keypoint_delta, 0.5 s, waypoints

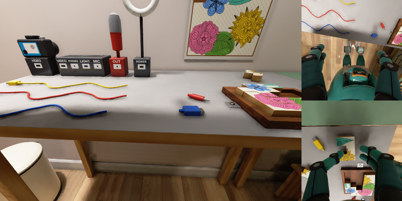R 463 75 250, 0 100 0, -2 0 -100, 39, tips 0 -29 145, 12 27 146, -12 27 147. L -68 -111 181, 0 100 0, 100 0 7, 126, tips 0 75 145, 12 -74 147, -12 -74 147. Base. Camera 909, 0 45 89, 100 0 0

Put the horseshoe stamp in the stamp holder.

R496524504503499505503499496t500499500i500501500m500500500 B500500500
